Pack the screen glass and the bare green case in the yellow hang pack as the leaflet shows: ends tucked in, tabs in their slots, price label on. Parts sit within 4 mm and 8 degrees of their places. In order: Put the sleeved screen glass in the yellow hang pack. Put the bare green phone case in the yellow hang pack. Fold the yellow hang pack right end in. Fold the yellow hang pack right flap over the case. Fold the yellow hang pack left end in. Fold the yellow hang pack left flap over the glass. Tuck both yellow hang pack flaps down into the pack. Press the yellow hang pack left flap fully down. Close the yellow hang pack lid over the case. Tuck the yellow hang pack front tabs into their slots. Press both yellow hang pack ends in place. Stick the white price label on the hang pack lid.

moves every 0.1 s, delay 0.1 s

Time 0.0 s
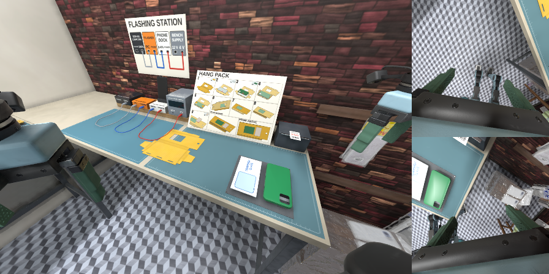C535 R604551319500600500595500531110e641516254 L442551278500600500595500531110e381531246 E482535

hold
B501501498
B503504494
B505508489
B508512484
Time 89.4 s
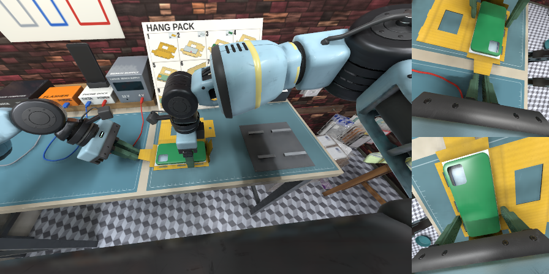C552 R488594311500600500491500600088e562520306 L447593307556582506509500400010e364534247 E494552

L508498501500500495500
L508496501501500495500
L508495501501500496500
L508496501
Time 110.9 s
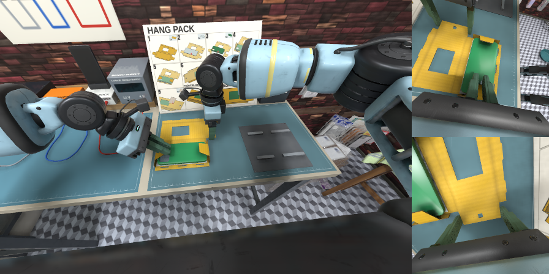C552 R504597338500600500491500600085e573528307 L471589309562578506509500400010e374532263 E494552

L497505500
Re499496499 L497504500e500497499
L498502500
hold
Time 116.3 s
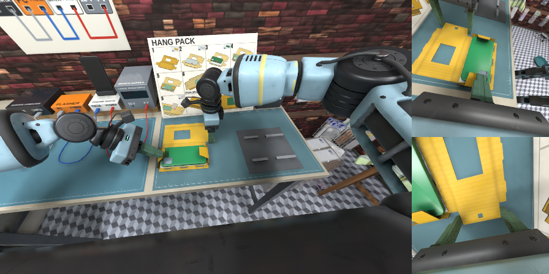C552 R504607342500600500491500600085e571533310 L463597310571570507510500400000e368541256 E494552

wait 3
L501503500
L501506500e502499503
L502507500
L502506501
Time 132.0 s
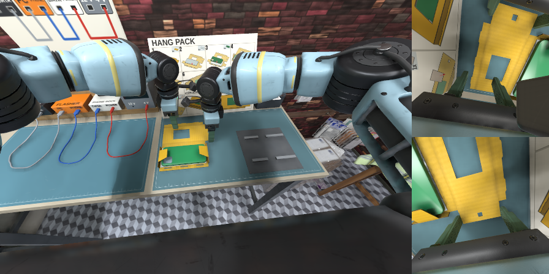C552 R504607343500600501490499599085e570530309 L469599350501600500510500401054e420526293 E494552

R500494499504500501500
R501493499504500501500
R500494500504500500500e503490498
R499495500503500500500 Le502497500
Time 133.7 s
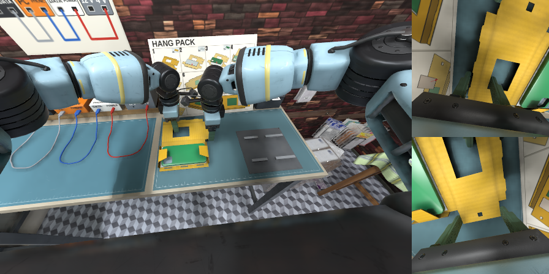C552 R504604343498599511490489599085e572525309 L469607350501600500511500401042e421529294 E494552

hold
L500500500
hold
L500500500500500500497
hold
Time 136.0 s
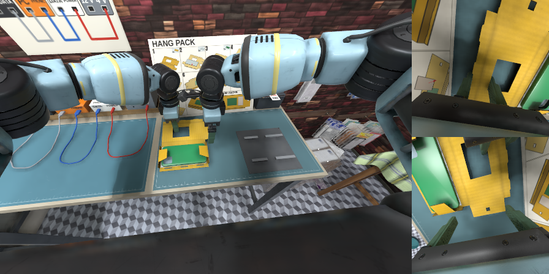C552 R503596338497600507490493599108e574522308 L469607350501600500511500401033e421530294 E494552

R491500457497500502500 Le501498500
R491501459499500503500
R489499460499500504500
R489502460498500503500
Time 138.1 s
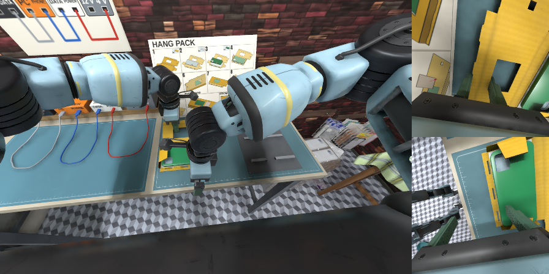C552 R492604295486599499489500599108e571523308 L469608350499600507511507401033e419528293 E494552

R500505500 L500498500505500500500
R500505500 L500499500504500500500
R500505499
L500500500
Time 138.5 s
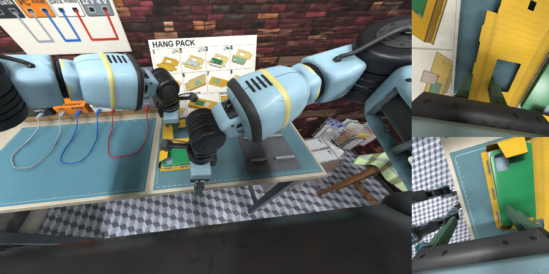C552 R492605296486599500489499599108e570523309 L469607350499599516511516402033e417525292 E494552

hold
hold
L500498500
L500496500499500500500
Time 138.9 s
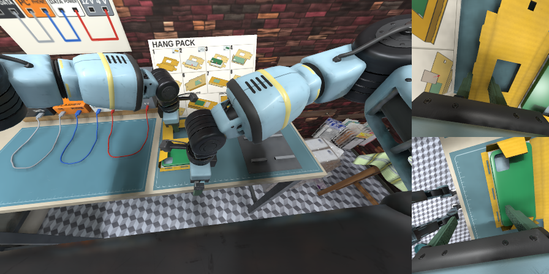C552 R492605296486599501490498599108e570523309 L469607350499599517511517402033e417525292 E494552

L500493499
L500491498498500500500
L500488497497500500500
L501487496497500500500
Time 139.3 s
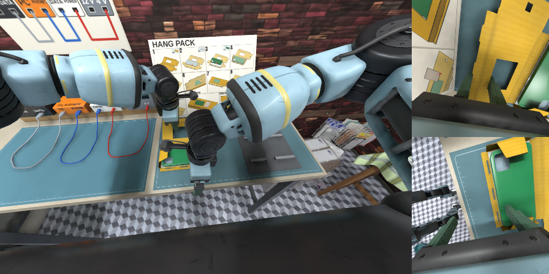C552 R492605296486599501490498599108e570523309 L469604349499599514511514402033e416524292 E494552

L501486495497500500500e500491498
L501486493496500500500
L501486491495500499500
L500488489495500499500
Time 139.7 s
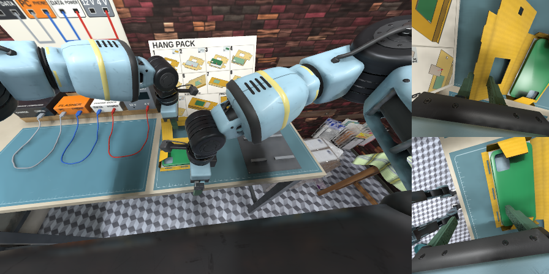C552 R491606296486599501490498599108e570523309 L469599347499600509511509401031e416522291 E494552

L500488488496500500500
L501489487496500500500
L501490486496500500500
L501492486496500500500e497492496
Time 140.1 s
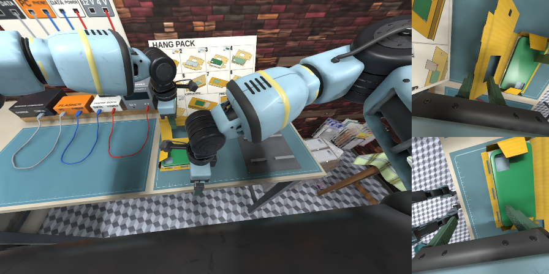C552 R491606296486599501489498599108e570523309 L470593341500600503511503401031e414519290 E494552

L500495489
L500497492498500500500
hold
hold
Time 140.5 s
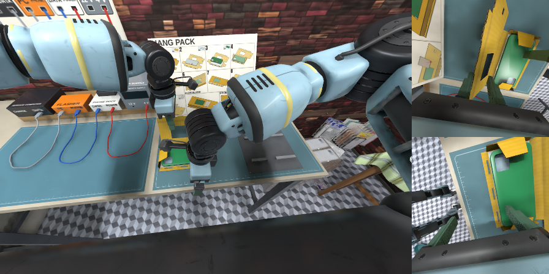C552 R492604296486599501489498599108e570522308 L470589336500600500511500401031e413515288 E494552

hold
hold
L499499497
L498498493
L496496489
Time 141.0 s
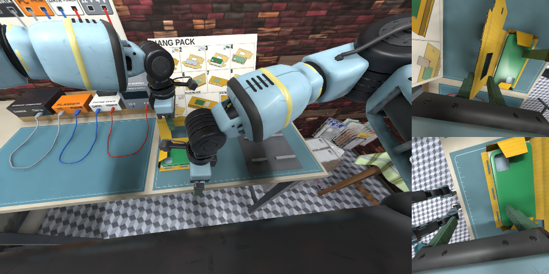C552 R492604296486599501489498599108e570523308 L470589335500600500511500401031e413515288 E494552

L494496486
L492497484
L491497483
L492498482e486492491
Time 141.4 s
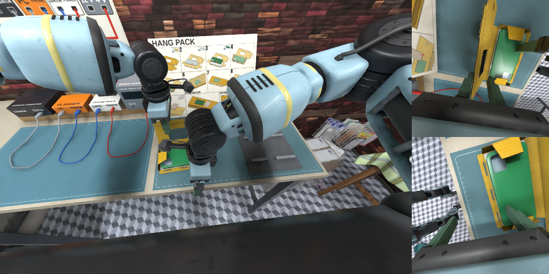C552 R491604296485599501489498599108e570523308 L467587329500600500511500401031e408513286 E494552

L493499482
L494499484
L496500485
L499501487
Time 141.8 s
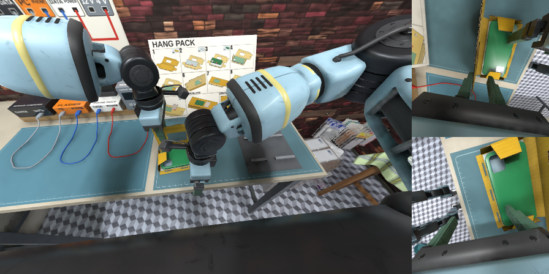C552 R491605296485599500489498599108e570523309 L465587322500600500511500401031e403511282 E494552

L501502487
L502502488
L501502489e498496497
L501502492
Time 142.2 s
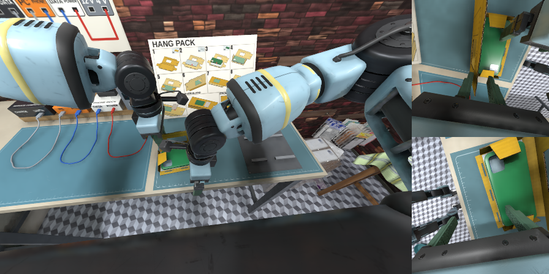C552 R491605296485599500489498599108e570523309 L465588316500600500511500401031e401510281 E494552

L501501494
hold
L500500499
hold
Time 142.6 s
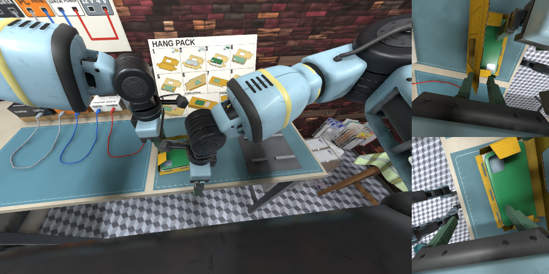C552 R491605296485599501489498599108e570523309 L465588314500600500511500401031e401509280 E494552

hold
R502508500502501500500
R502511501506501500500
R502513501509501500500
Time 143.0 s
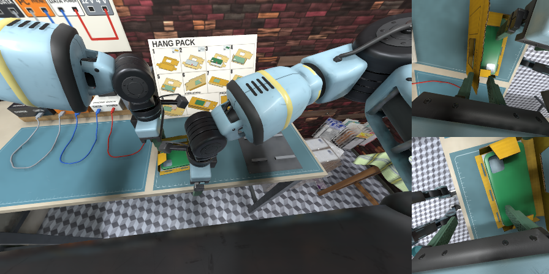C552 R491606296484599505489493599108e570523309 L465588314500600500511500401031e400509280 E494552

R502515501510500500500e489499500
R502514501509500501500 L501501500500499500500e500499500
R502513501507500500500e491504501 L500500499500498500500
R501511501503500500500 L501499499500497500500e501494499
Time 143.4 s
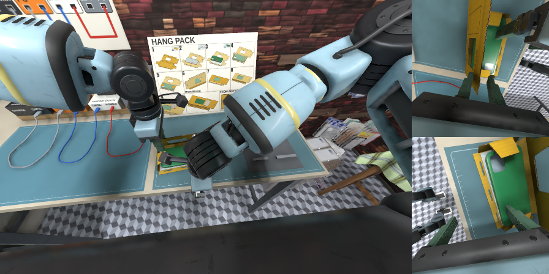C552 R492606296483596522490476597109e565518308 L465587313500600499512499401031e400508280 E494552

L501506494499496500500
L503502494500495500500
L502505491500495500500
R501507498 L502504491500497500500
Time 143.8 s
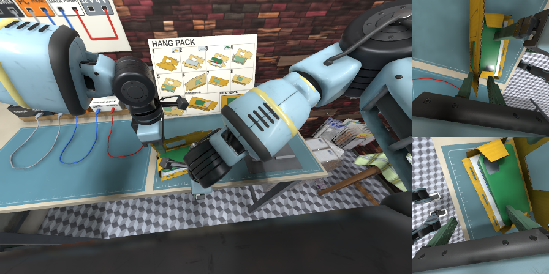C552 R491608297482594528490470595109e563520308 L466589311500600500519500402031e401508280 E494552

L502505491500498500500
L502505493
L501503495
L500502498
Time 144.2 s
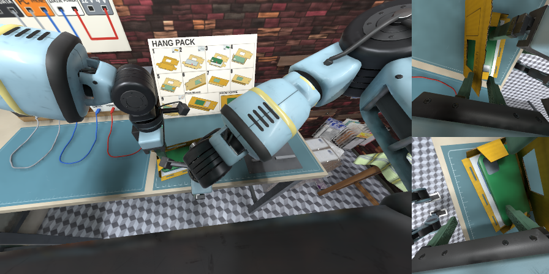C552 R491608297482594528490470595109e563520308 L467590308500600501521501402031e400508280 E494552

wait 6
L500501501
hold
hold
hold
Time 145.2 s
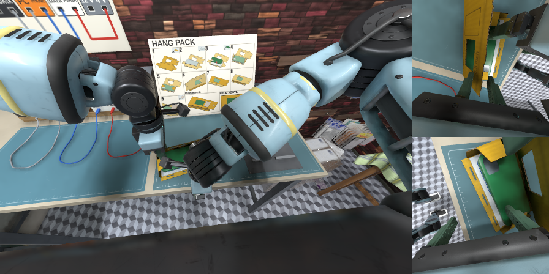C552 R491608297483594528490470595109e563520308 L467590308500600500521500402031e400508280 E494552

L499499503
L498497507
L496496511499498500500
R501505498 L495495514
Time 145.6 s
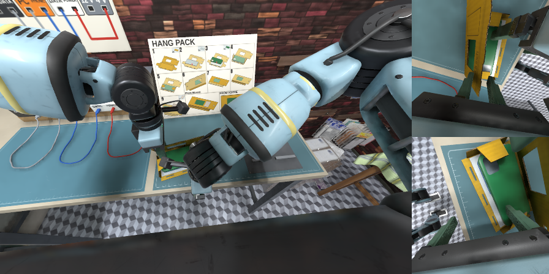C552 R491608297482594528490470595109e563520308 L466590309500600500521500402031e400508280 E494552

R501504498 L495495516500498500500e500498500
R501503498 L494496517500498500500
R502502498 L493499514
L490501509500499500500
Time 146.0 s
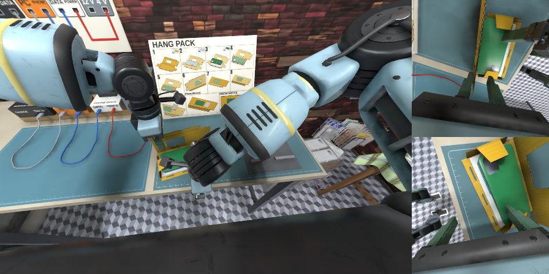C552 R491609297483595527490471595109e563520308 L464588316500600500524500403031e400509280 E494552

R501502498 L483500502
L476500495
L475501490e479499485
L480502488
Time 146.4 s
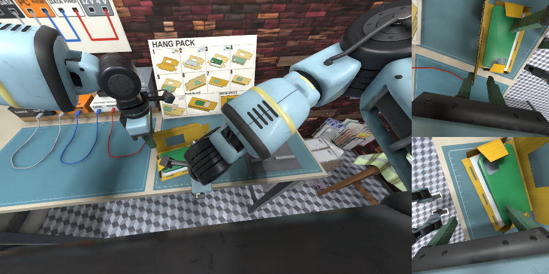C552 R491609297483595526490472596109e564520308 L456589316500600500525500403031e395510277 E494552

L489501492
hold
hold
hold
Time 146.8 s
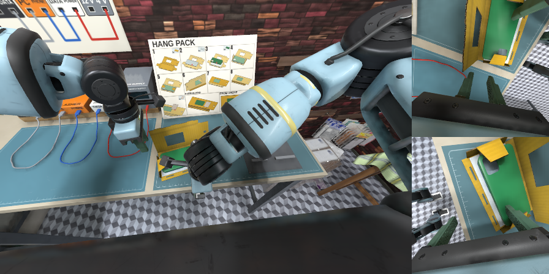C552 R492609297483595525490473596109e564520308 L451589313500600500525500403031e390510273 E494552

L501504498501499496540
L501507495502497492540
L501511493503495488540
L503513492505495486540
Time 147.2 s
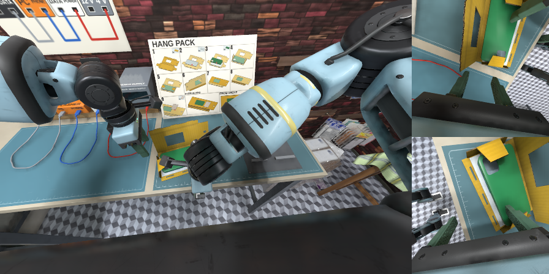C552 R491609297483595525490473596109e564520308 L452591312508600502528500404057e387512272 E494552

L504513491505497484540e475516481
L504511491505498483531
L504510492505499483500
L505510492505500483500
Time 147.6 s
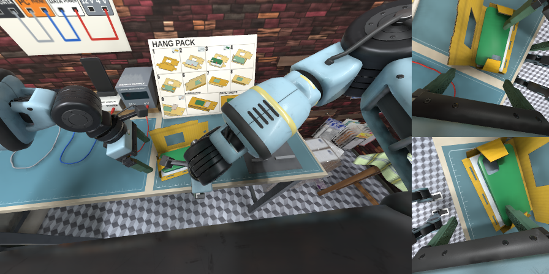C552 R491608297483595525490473596109e564520308 L454596308531594511533500405110e376519264 E494552

L505510494506500484500
L504510496506500484500
L505509499505500485500
L506508500504500487500
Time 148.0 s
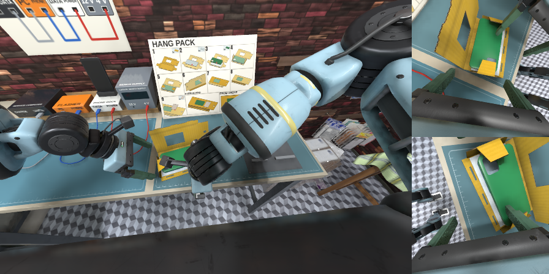C552 R492608297483595525490473596109e564520308 L456600306553583518532500405110e368529255 E494552

L505506501503500490500
L504504500502500493500
L502502500e499501499
hold
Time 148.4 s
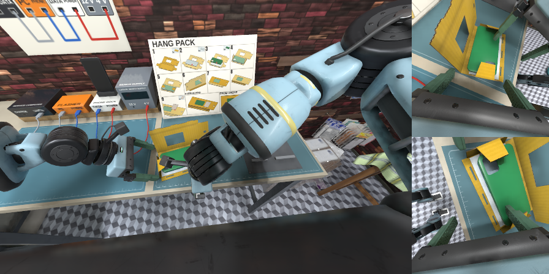C552 R492608297483595525490473596109e564519308 L458602306564574521532499405110e365535251 E494552

hold
hold
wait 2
L501501500
L501501499
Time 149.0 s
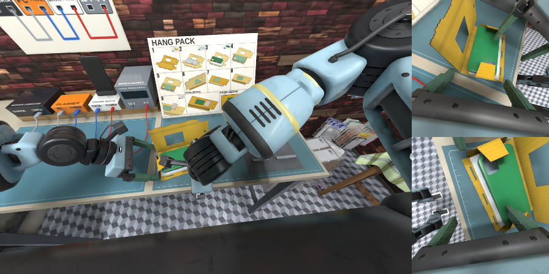C552 R492607296483595526490473596109e564519308 L458601306564574521532500405110e365533251 E494552

hold
hold
hold
L504503502
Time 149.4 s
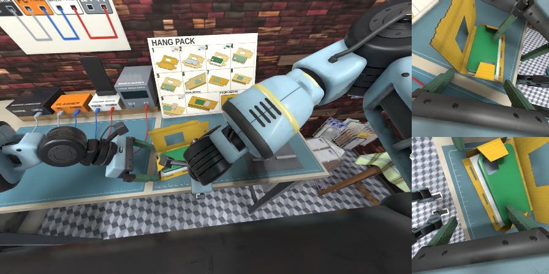C552 R492607296483595526490473596108e564519308 L458601305563574521532500405110e365533251 E494552

L507506503
L508507503
L507506503
L505505503
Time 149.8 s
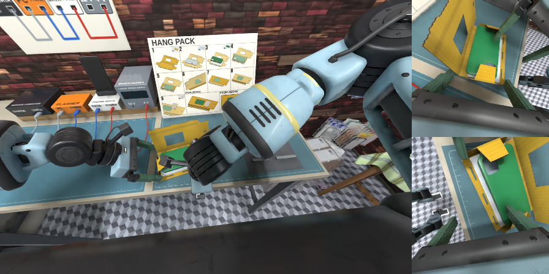C552 R492607296483595526490473596108e564519308 L460603306563574521532499405110e367534254 E494552

hold
L501501501
hold
hold
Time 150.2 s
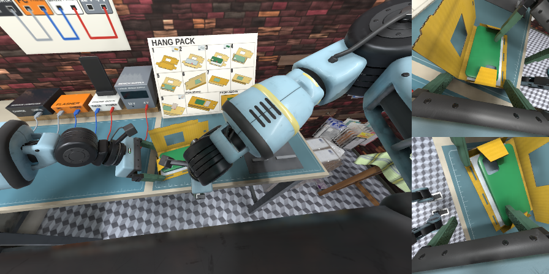C552 R492607296483595526490472596109e564519308 L462605307563574521532500405110e368534256 E494552

hold
hold
hold
L499500500
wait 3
L500500500500500500497
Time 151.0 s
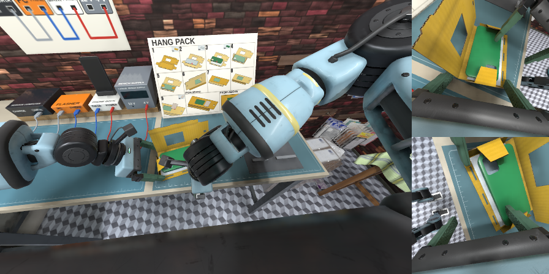C552 R492607296483595526490473596108e564519308 L462605307563574521532500405110e368534255 E494552

L500500499
L501500499500500500497
L501500499
L501500499501500500497
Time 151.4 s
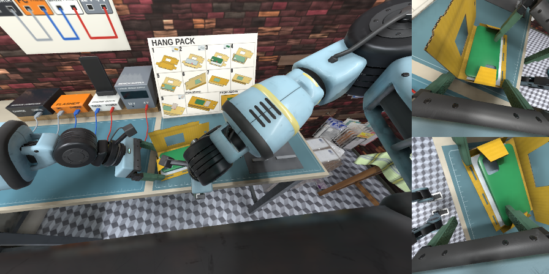C552 R492607296483595526490473596109e564519308 L462605307563574522532500405104e367534255 E494552

hold
L500500499501500500497
hold
L500501500500500500497
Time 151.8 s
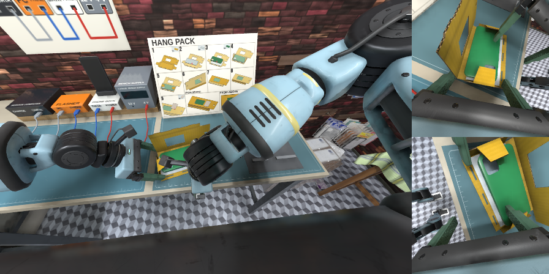C552 R492607296483595526490473596108e564519308 L462604306563574523533501405100e367534255 E494552

L500501500
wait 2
R501502498497500499500
R501501497495500499500
R501501495494500500500
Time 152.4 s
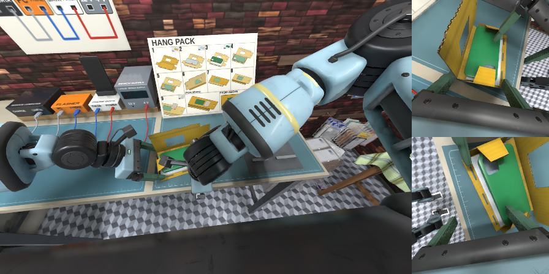C552 R492607296483595525490473596109e564519308 L462604306563574523533501405100e367534255 E494552

R501500494493500500500
R502500494492500499500
R502500495493500499500
R502501496494501499500
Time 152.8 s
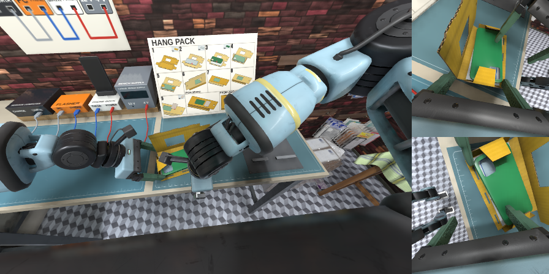C552 R492606295483597519489479597109e566519308 L462604306563574523533501405100e367534255 E494552

R502501496
hold
hold
hold
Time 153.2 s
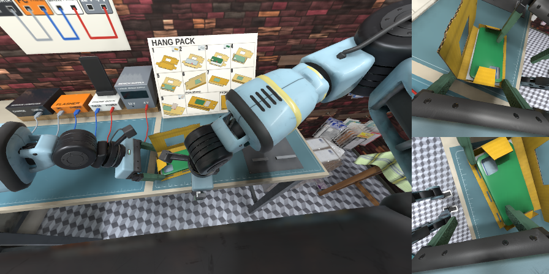C552 R492606294484598514490484598108e567519308 L462604306563574523533501405100e367534255 E494552

R500502499
hold
R500499499
R500495499
R500487500
R501482500
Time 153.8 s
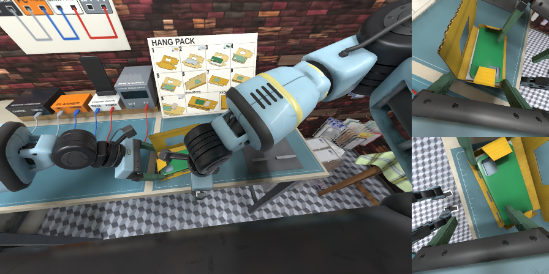C552 R492604293484598513490486598108e568519307 L462604306563574523533501405100e367534255 E494552

R501487500
hold
hold
hold
R500492502499499499460
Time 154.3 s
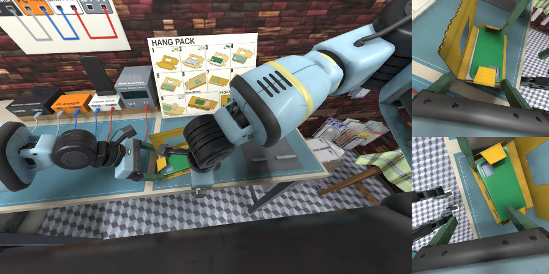C552 R493600293484598513490486598108e569516307 L462604306563574523533501405100e367534255 E494552

R501483505498499497460e503488496
R502475510497500496460
R503472513496500495460
R502471517495500495460
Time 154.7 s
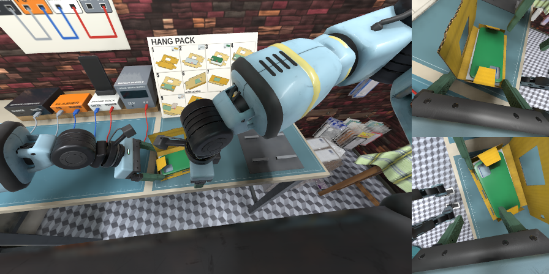C552 R493592295488599510489489599073e571511305 L462604306563574523533501405100e367534254 E494552

R501474520495500495460
R500477523496500495460e497493498
R500480525496500495470
R500486520497500496500
